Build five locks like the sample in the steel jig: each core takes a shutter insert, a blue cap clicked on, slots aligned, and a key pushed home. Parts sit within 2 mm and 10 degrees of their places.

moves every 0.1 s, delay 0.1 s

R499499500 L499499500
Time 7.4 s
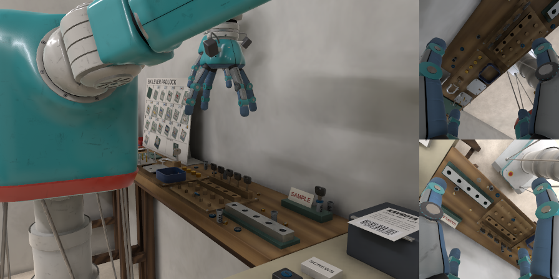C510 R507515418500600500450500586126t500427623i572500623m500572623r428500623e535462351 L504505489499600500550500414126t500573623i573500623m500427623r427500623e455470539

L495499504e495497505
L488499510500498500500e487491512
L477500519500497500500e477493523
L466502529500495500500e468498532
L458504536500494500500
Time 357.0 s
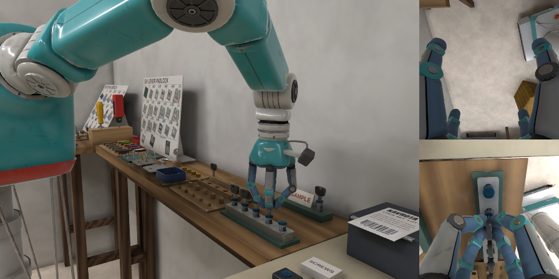C510 R530559409498600499403498525008t500489622i510500622m500510622r490500622e498473356 L322516567500600499597500474126t500573623i573500623m500427623r427500623e266460521

R499502500
hold
hold
hold
hold
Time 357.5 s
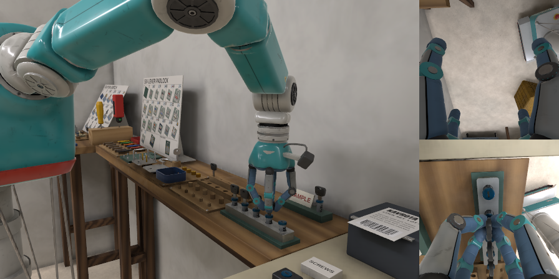C510 R530560409498600499403498525008t500489622i510500622m500510622r490500622e499473356 L322516567500600499597500474126t500573623i573500623m500427623r427500623e266460521

R500500500
R500499500
R500498500
Rt500506497i489499494m500490495r512499493
Rt500502499i496500498m500497498r504500498
Rt500499500i501500500m500501500r499500500
Rt500498500i502500500m500502500r498500500
Rt500497500i503500500m500503500r497500500
hold
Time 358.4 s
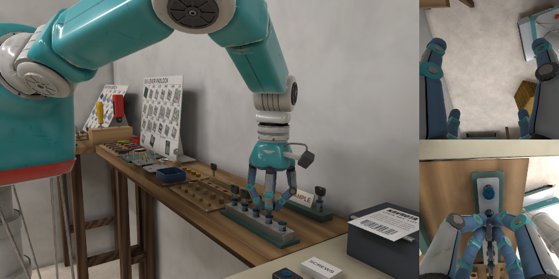C510 R530560409498600499403498525012t500487622i512500622m500512622r488500623e498473356 L322516567500600499597500474126t500573623i573500623m500427623r427500623e266460521

Rt500498500
hold
Rt500501500
Rt500499500i502500500m500502500r498500500
Ri503500500r497500500
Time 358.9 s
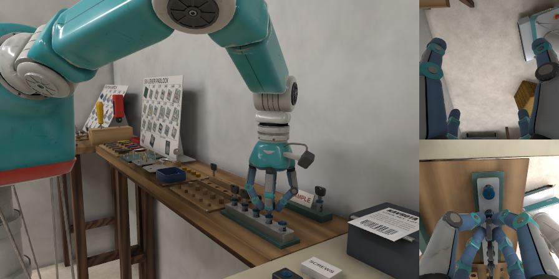C510 R530560409498600499403498525016t500485622i514500622m500514622r486500623e499473356 L322516567500600499597500474126t500573623i573500623m500427623r427500623e266460521

Rt500498501i503500501m500502501
Rm500502501
hold
hold
R500495499t500497500i503500500m500503500r497500500
R500490499
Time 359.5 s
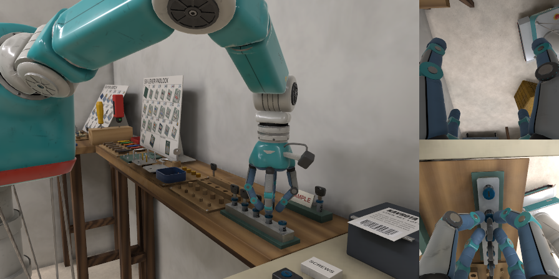C510 R530560409498600499403498525021t500483623i517500623m500517623r483500623e498473356 L322516567500600499597500474126t500573623i573500623m500427623r427500623e266460521

R500481500
R499474503
R493479520501499500500
R487488539
R484496550
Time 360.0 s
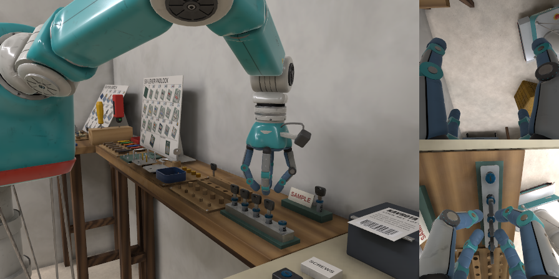C510 R527551417498600499403498524026t500480623i520500623m500520623r480500623e499472357 L322516567500600499597500474126t500573623i573500623m500427623r427500623e266460521

R483499553e523516531
R482500553500500499500
R482500553
R482501552501499499500
R482500552
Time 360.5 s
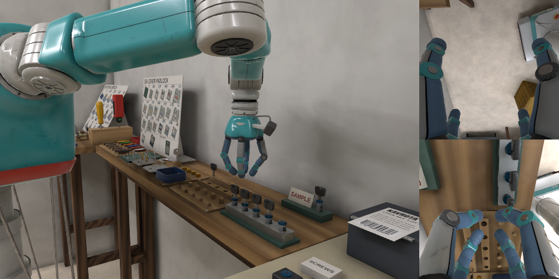C510 R518552446499600499403499524026t500480623i520500623m500520623r480500623e511482377 L322516567500600499597500474126t500573623i573500623m500427623r427500623e266460521

R482500552
R482500551
R482500551e506510550
R482500552501499499500
R483499550
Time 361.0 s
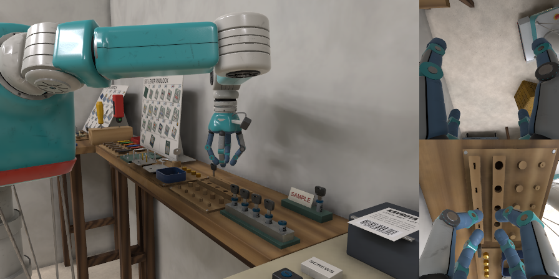C510 R509552474499600500403499523026t500480623i520500623m500520623r480500623e515489403 L322516567500600499597500474126t500573623i573500623m500427623r427500623e266460521

R483500546
R488500533
R493499519
R497498507
hold
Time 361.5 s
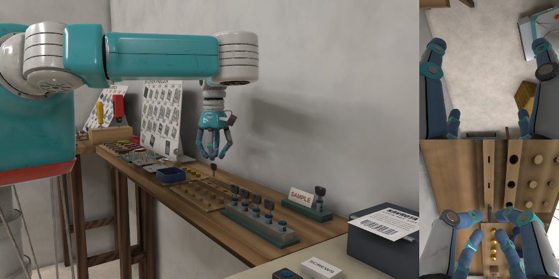C510 R503553489500600500403500522026t500480623i520500623m500520623r480500623e513492418 L322516567500600499597500474126t500573623i573500623m500427623r427500623e266460521

hold
R500504499
R500510498
R499515497
R499516498
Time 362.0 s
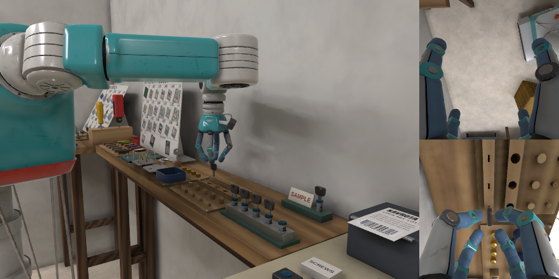C510 R503557488500600500403500523026t500480623i520500623m500520623r480500623e513494418 L322516567500600499597500474126t500573623i573500623m500427623r427500623e266460521

R499512499
R500507499
R500502499500500499500
hold
hold
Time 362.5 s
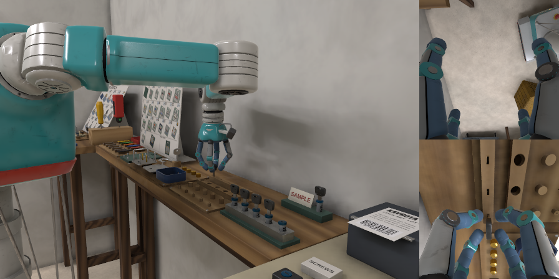C510 R503561488500600500403500523026t500480623i520500623m500520623r480500623e513496418 L322516567500600499597500474126t500573623i573500623m500427623r427500623e266460521

Rt500504500i496500500m500496500r503500500
Rt500505500i495500500m500495500r504500500
Rt500505500i495500500m500495500
Rt500505500i495500500m500495500r504500500
Rt500505500i495500500m500495500r504500500
Rt500505500i495500500m500495500r504500500
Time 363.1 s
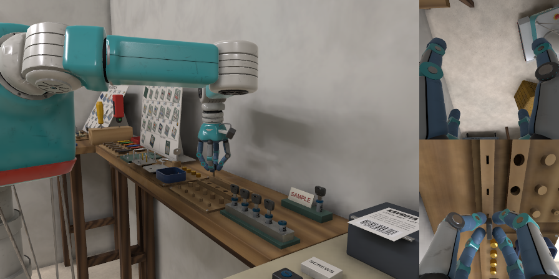C510 R503561488500600500403500523013t500487623i514500624m500514624r485500623e513496418 L322516567500600499597500474126t500573623i573500623m500427623r427500623e266460521

Rt500501500i494500500m500494500r504500500
Rt500499499i499500499m500499499r505500500
Rt500503499i496500498m500496498r502500499
Rt500509496i490500494m500490494r508500495
Rt500513494i484500491m500484491r513500492
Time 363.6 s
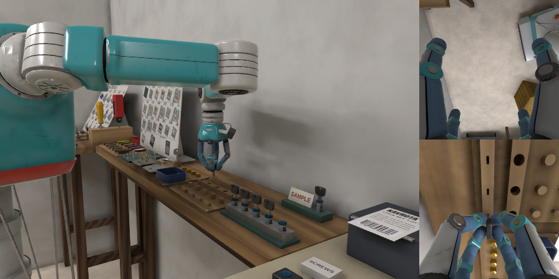C510 R503561488500600500403500523009t500488623i512500624m500511623r488500623e513496418 L322516567500600499597500474126t500573623i573500623m500427623r427500623e266460521

Rt500513493i482500490m500483490r516500491
Rr514500492
hold
hold
R499495500
R500490499
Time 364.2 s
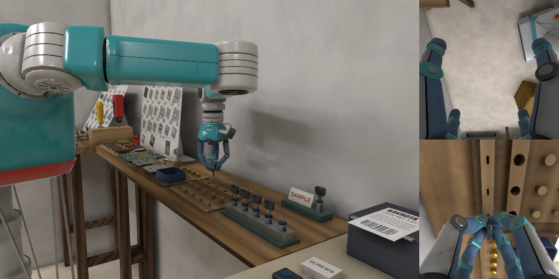C510 R503561488500600500403500523007t500490623i510500623m500510623r489500622e513496418 L322516567500600499597500474126t500573623i573500623m500427623r427500623e266460521

R501482498
R502476493
R508477477
R514482459e505483460
R518486450 Le500499500
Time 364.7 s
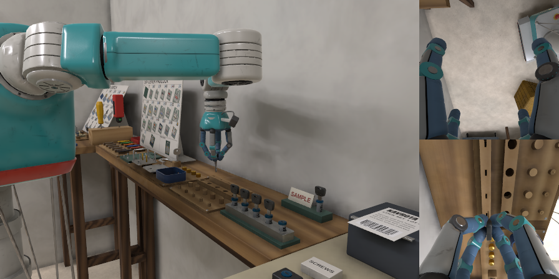C510 R507552479501600500403501523007t500490623i510500623m500510623r489500622e515490408 L322516567500600499597500474126t500573623i573500623m500427623r427500623e266460521

R519487449e500484449 Le500503500
R517490449499499501500e496485450
R518486450e492482451
R518487449e488482452
R519487449
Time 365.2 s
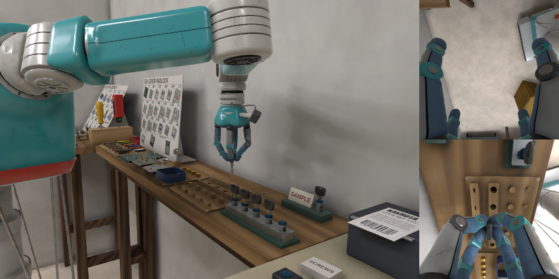C510 R517546452500600500402500522007t500490623i510500623m500510623r489500622e512481381 L322516567500600499597500474126t500573623i573500623m500427623r427500623e266461521

R518487450
R518487449
R518488449
R518488449500499500500
R518487449
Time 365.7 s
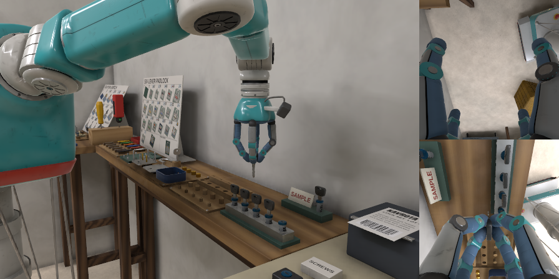C510 R526540425500600501402500521007t500490623i510500623m500510623r489500622e500472359 L322516567500600499597500474126t500573623i573500623m500427623r427500623e266461521

R518488449
R518494449499500500500i484499490r514499492
R516504453i484499490r513499492
R511521469i484499490r513499492
R505534486i484499491m500485492r513499493
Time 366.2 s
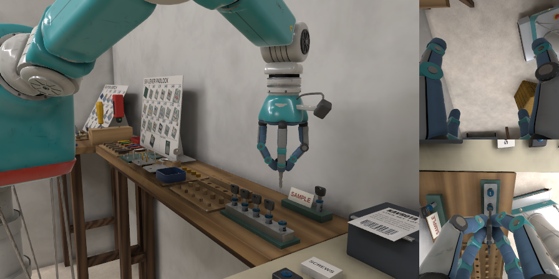C510 R535542401500600500402500521007t500490623i510500623m500510623r489500622e490466350 L322516567500600499597500474126t500573623i573500623m500427623r427500623e266461521

R501530496i484499491r513499493
R500517499i484498491r513498493
Ri484498491r513498493
R499500499i484498490r513498492
Ri484498490r513498492
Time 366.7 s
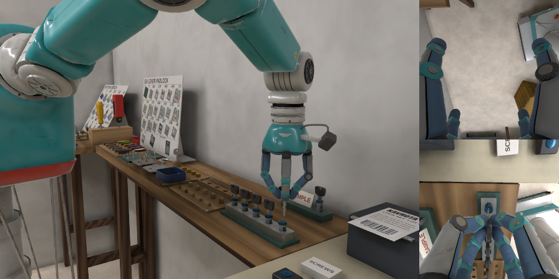C510 R535551400501600500402500521007t500490623i510500623m500510623r489500622e492467351 L322516567500600499597500474126t500573623i573500623m500427623r427500623e266461521

Ri484498490r513498492
R500499501500499500500i484498491r513498493
R500500502498496501500i484498491r513498493
R500502503496493503500i484498491r513498493
R500503503497494503500i484498491r513498493
R500504501i484498491r513498493
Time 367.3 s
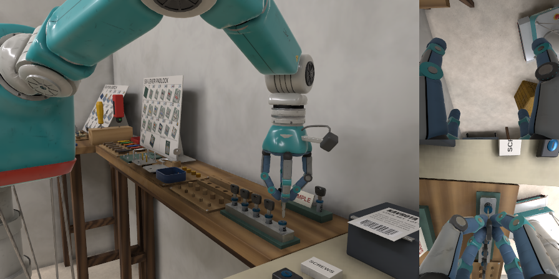C510 R535552401498600496401498514007t500490623i510500623m500510623r489500622e495469353 L322516567500600499597500474126t500573623i573500623m500427623r427500623e266461521

R499504500t500512493i484498491r513498493
R499503499i484498491r513498493
R500503500i484498491r513498493
R500504500499501500500i484498490r513498493
R500504500500502500500i484498490r513498493
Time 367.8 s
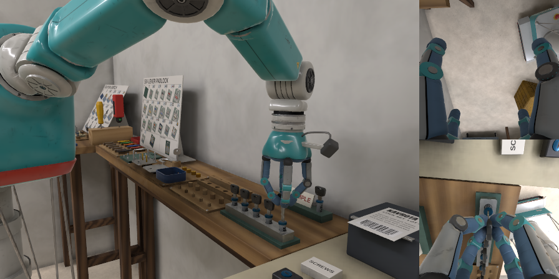C510 R535555401497600496401498514007t500490623i510500623m500510623r489500622e496470354 L322516567500600499597500474126t500573623i573500623m500427623r427500623e266461521

R500504499500502500500i484498490r513498493
R500504499500503499500i484498491r513498493
R500505500500503499500i484498491r513498493
R499505500500502500500i484498491r513498493
R500504500i484498491r513498493
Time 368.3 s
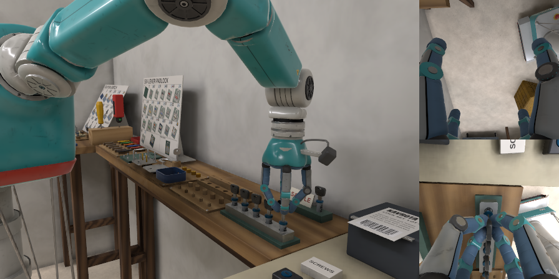C510 R535558401498600496402498518007t500490623i510500623m500510623r489500622e497471354 L322516567500600499597500474126t500573623i573500623m500427623r427500623e266461521

R500504500i484498491r513498493
R500504500i484498491r513497493
R500503499i484497491r513497493
Ri484497491r513497493
Ri484497490r513497493
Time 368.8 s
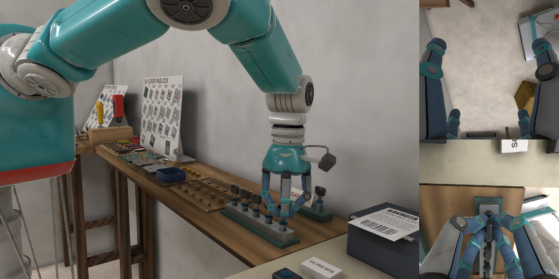C510 R535560401498600496402499518006t500490623i510500623m500510623r489500622e497472355 L322516567500600499597500474126t500573623i573500623m500427623r427500623e266461521

Ri484497490r513497493
R499501500i484497490r513497493
R499500500i484497491r513497493
R499499500i484497491r513497493
R500498500i484497491r513497493
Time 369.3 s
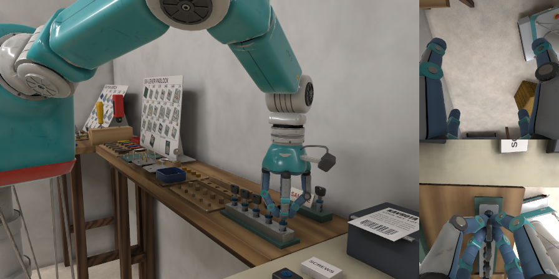C510 R535560401498600496402499518006t500490623i510500623m500510623r489500622e497472355 L322516567500600499597500474126t500573623i573500623m500427623r427500623e266461521

Ri484497491r513497493
Rt500507497i491498496m500492496r507498497
Rt500501500i499500500m500499500r501500500
Rt500499500i501500500m500501500r499500500
Rt500498500i502500500m500502500r498500500
Rt500496499i503500499m500503499r496500499
Rt500496499i504500499m500504499r496500499
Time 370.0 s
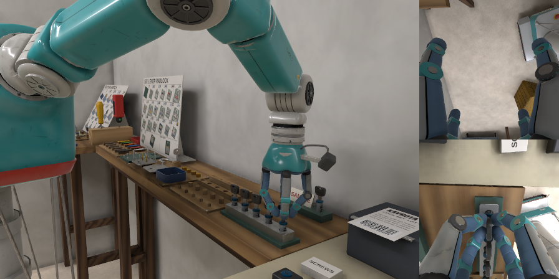C510 R535560401498600496402499518012t500487623i513500623m500512623r486500622e497472355 L322516567500600499597500474126t500573623i573500623m500427623r427500623e266461521

Rt500496499i504500499m500504499r496500499
Rt500498500m500504500r498500500
Rr500500501
Ri501500501
Rr500500501
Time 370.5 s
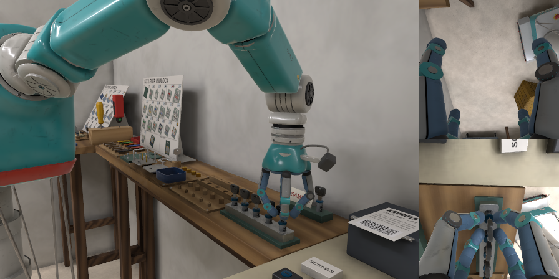C510 R535560401498600496402498518020t500483623i517500623m500517623r483500623e497472355 L322516567500600499597500474126t500573623i573500623m500427623r427500623e266461521

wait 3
R500495499t500496500i504500499m500504500r496500500
R500492499i504500499
R500484500i504500500
R499476500
R495466496500501500500
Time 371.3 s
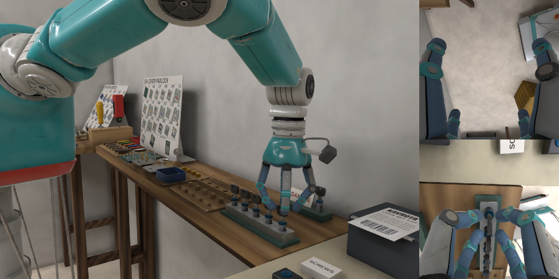C510 R535552401498600496402499518028t500479623i521500623m500521623r480500623e495470353 L322516567500600499597500474126t500573623i573500623m500427623r427500623e266461521

R489459493
R484456490
R482459489
R486469491
R491480494e489496491
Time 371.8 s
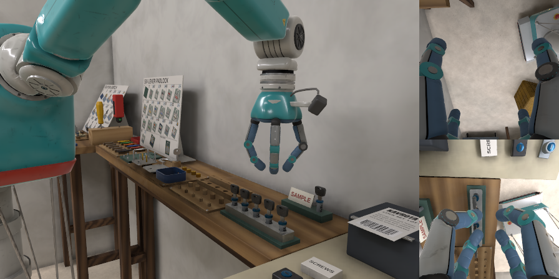C510 R528534397498600496402499519028t500479623i521500623m500521623r480500623e484462346 L322516567500600499597500474126t500573623i573500623m500427623r427500623e266461521

R496490497
hold
hold
hold
hold
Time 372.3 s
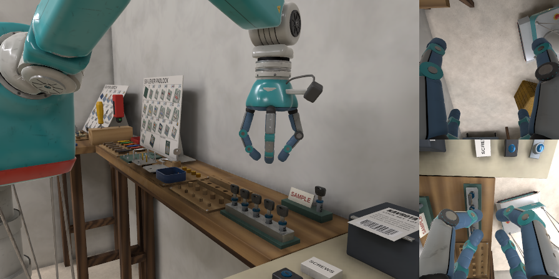C510 R527532396498600496402499519028t500479623i521500623m500521623r480500623e483462345 L322516567500600499597500474126t500573623i573500623m500427623r427500623e266460521

hold
hold
hold
hold
hold
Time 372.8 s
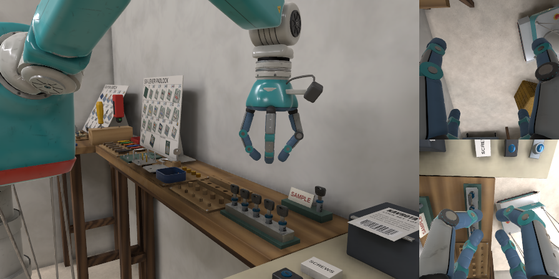C510 R527532396498600496402498519028t500479623i521500623m500521623r480500623e483462345 L322516567500600499597500474126t500573623i573500623m500427623r427500623e266460521

done
